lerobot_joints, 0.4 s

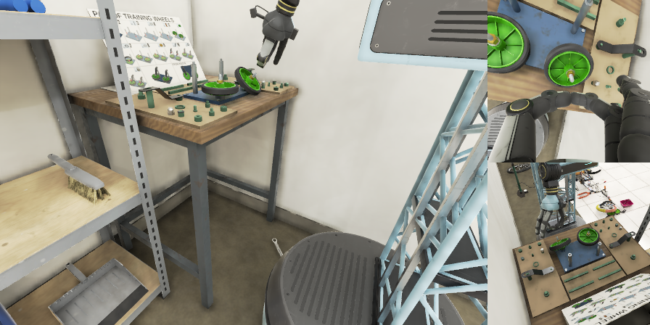R joints 10 27 -22 142 -44 -19 97, 520 -247 914, 42 -16 -89, 12 -97 23, 0, tips 0 -7 156, 30 95 176, 0 10 160, -30 94 176. Torso joints 530. Base. Camera 146 586 1012, 40 -78 -49, -88 -48 3
{"j1.pos": 10.3, "j2.pos": 27.4, "j3.pos": -22.4, "j4.pos": 141.5, "j5.pos": -43.7, "j6.pos": -19.2, "j7.pos": 97.5, "grip.pos": 0, "thumb_x.pos": 0.0, "thumb_y.pos": -6.9, "thumb_z.pos": 156.5, "index_x.pos": 30.3, "index_y.pos": 94.5, "index_z.pos": 176.3, "middle_x.pos": 0.0, "middle_y.pos": 10.4, "middle_z.pos": 160.0, "ring_x.pos": -30.3, "ring_y.pos": 94.3, "ring_z.pos": 176.4, "t1.pos": 530.4, "forward.pos": 0.0, "left.pos": 0.0, "turn_left.pos": 0.0}

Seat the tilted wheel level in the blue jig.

{"j1.pos": 19.2, "j2.pos": 30.6, "j3.pos": -22.2, "j4.pos": 142.8, "j5.pos": -52.8, "j6.pos": -39.3, "j7.pos": 90.6, "grip.pos": 0, "thumb_x.pos": 0.0, "thumb_y.pos": -0.9, "thumb_z.pos": 153.0, "index_x.pos": 30.3, "index_y.pos": 95.0, "index_z.pos": 176.5, "middle_x.pos": 0.0, "middle_y.pos": -2.9, "middle_z.pos": 151.8, "ring_x.pos": -30.3, "ring_y.pos": 94.1, "ring_z.pos": 176.5, "t1.pos": 530.3, "forward.pos": 0.0, "left.pos": 0.0, "turn_left.pos": 0.0}
